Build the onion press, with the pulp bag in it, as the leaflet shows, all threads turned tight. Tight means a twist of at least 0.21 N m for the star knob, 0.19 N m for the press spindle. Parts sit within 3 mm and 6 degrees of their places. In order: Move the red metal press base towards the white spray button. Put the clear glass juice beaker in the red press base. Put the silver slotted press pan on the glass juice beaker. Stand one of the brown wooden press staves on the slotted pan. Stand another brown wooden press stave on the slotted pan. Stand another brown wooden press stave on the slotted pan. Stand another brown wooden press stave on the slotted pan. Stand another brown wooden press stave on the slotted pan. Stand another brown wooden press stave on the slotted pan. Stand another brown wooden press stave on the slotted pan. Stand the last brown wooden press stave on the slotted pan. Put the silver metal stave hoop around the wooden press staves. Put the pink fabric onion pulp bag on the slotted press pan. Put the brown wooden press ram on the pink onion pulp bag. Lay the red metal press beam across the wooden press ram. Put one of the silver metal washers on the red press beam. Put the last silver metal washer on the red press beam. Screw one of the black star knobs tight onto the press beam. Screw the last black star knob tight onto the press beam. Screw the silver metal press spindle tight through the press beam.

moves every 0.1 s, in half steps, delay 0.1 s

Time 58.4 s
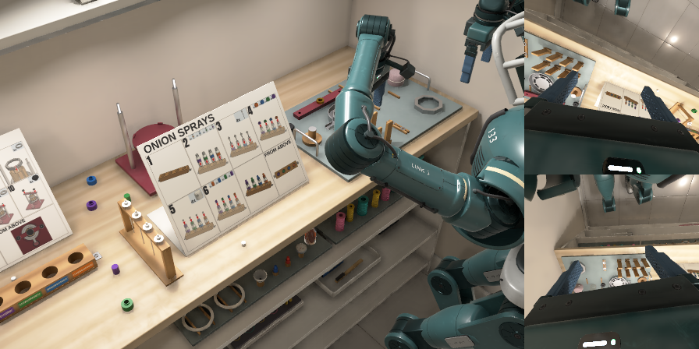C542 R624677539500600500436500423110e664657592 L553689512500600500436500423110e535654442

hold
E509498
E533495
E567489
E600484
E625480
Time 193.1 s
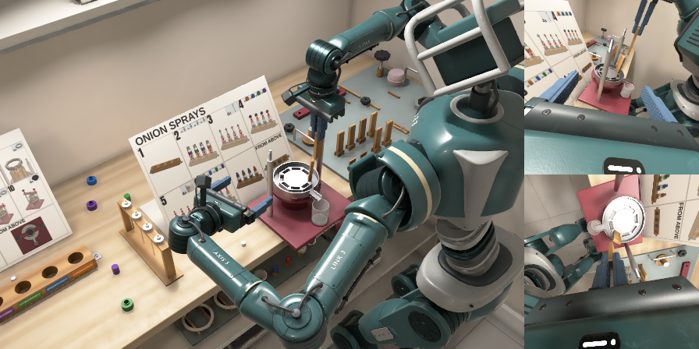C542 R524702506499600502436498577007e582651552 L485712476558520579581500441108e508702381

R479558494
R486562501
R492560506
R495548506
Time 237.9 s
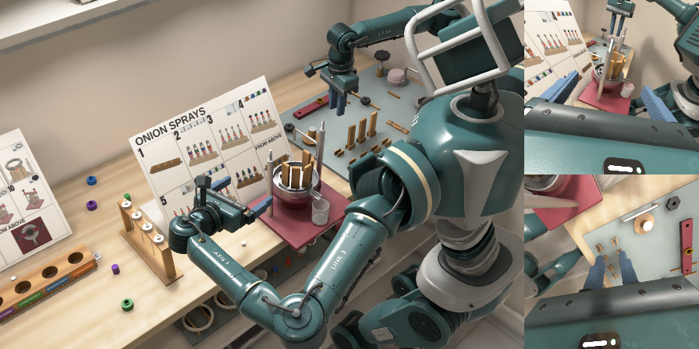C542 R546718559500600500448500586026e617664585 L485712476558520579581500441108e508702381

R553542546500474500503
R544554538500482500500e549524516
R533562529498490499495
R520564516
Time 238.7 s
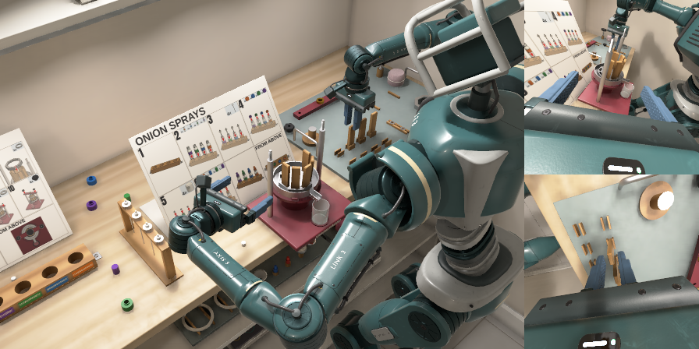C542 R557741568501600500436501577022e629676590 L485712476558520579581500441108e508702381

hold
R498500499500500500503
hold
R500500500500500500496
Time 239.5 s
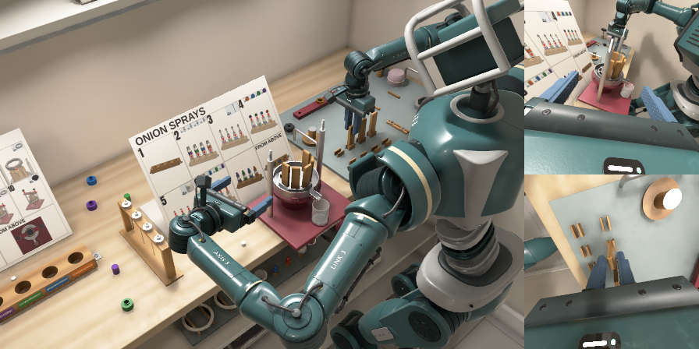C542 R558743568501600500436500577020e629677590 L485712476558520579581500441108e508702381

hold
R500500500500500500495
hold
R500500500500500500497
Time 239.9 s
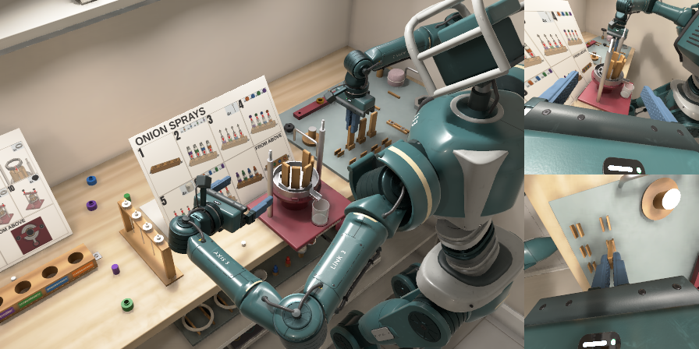C542 R557742568501600500436500577008e629676590 L486712476558520579581500441108e508702381

hold
hold
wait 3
R498480499
R498458499
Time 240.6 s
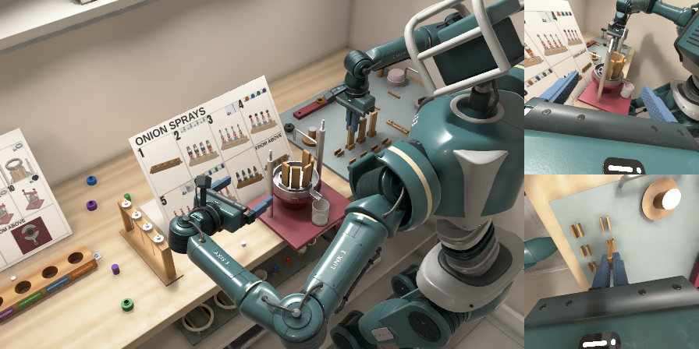C542 R557742568501600500437501577007e629676590 L485712476558520579581500441108e508702381

R498440499502502501500
R500432500502504501500
R497424497502510501500
R491422492502516504500e496456492
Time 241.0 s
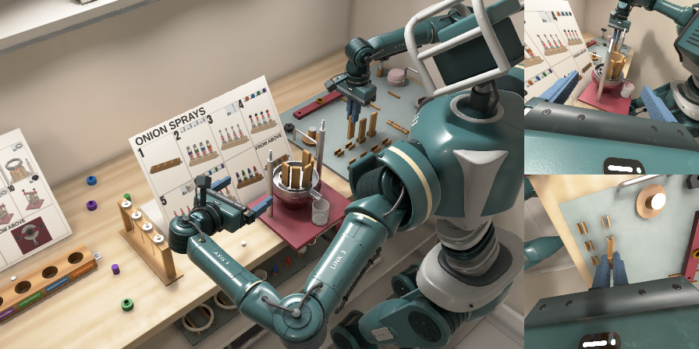C542 R557731568500600501438499578007e629671590 L485712476558520579581500441108e508702381

R480426481502520504500
R470432473502522501500
R459440462500524500500
R453448454500526500500
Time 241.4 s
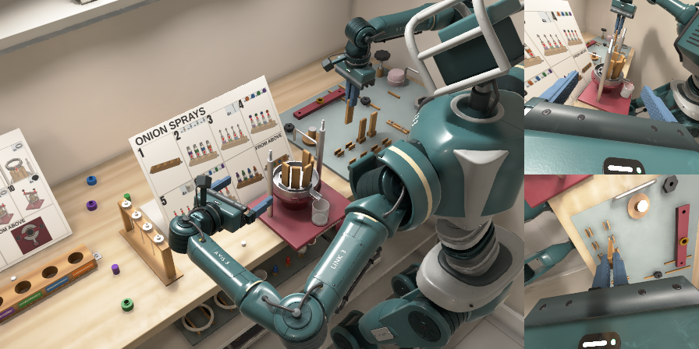C542 R552714564498600502451497587007e623661586 L486712476558520579581500441108e508702381

R446454446500528500500
R443460443499528502500
R440468441499526502500
R437472441499526502500
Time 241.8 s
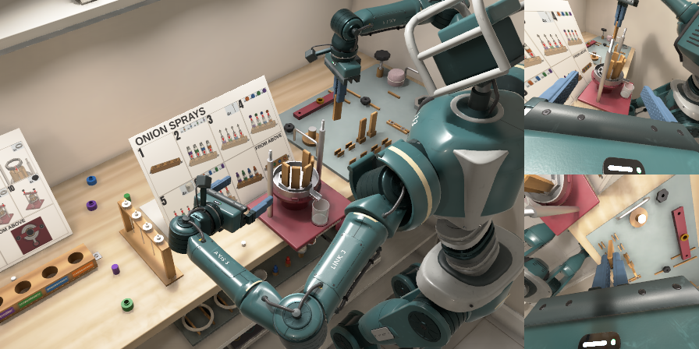C542 R543705554498600502467498594007e613656581 L485712476558520579581500441108e508702381

R437480438500526500500
R438484437500526500500
R441490434499524502500e439482442
R443494433500524503500
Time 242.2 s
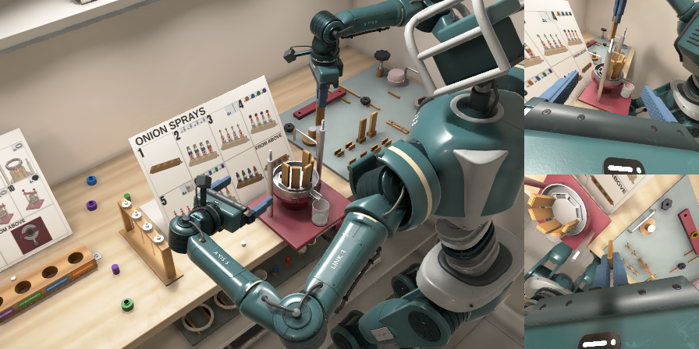C542 R528700539499600502488498599007e595652568 L485712476558520579581500441108e508702381

R446502433500524503500
R452514438499524502500
R465532454499516502500
R477548468500508500500
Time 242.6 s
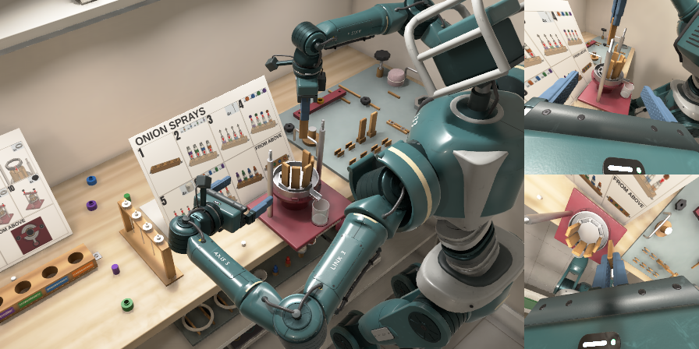C542 R518701527498600502503498600007e587651559 L485712476558520579581500441108e508703381

R485558483500504500500
R492562488
R497560495
R498550496
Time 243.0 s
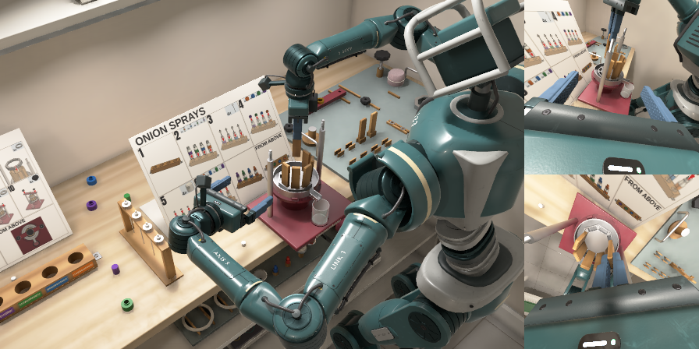C542 R514714522499600502508498600007e582658556 L485712476558520579581500441108e508703381

R498530499
hold
hold
hold
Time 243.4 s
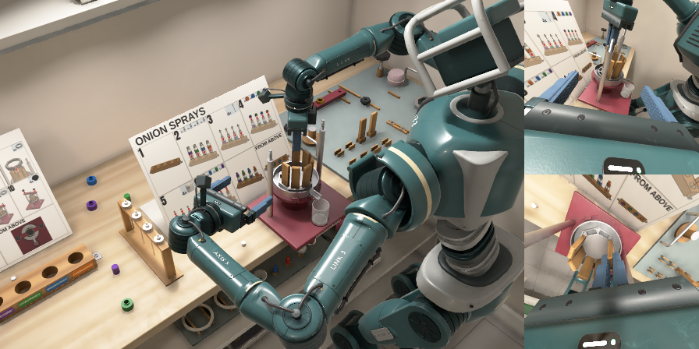C542 R514719522498600502507498600007e581660557 L485712476558520579581500441108e508703381

hold
R501500498
R501502498
R501504498
R501506498
R501506498
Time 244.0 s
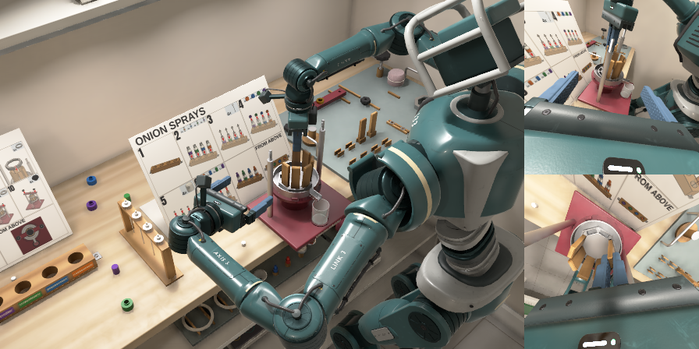C542 R514720521498600502507498600007e581660557 L485712476558520579581500441108e508703381

R500506500
R500506500
R500506500
R500506500
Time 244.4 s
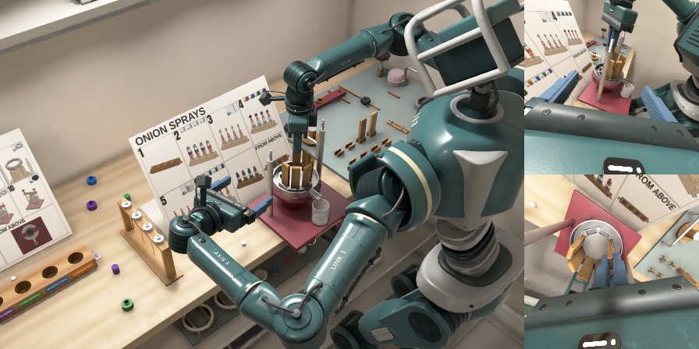C542 R515721521498600502507498600007e581660557 L485712476558520579581500441108e508703381

hold
R500502500
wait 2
R500502500
hold
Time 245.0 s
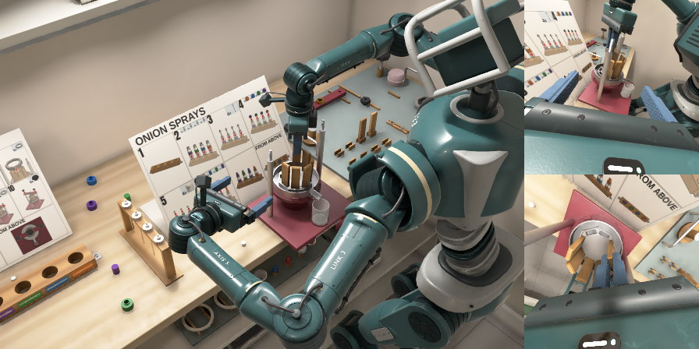C542 R515722521498600502507498600007e581661557 L485712476558520579581500441108e508703381

R500504500
R500506500
R500506500
R500506500
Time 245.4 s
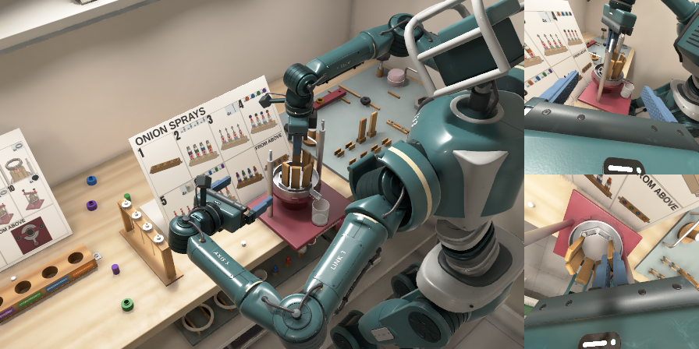C542 R514723521498600502507498600007e581661557 L485712476558520579581500441108e508703381

R500506500
R500506500
hold
R501502498
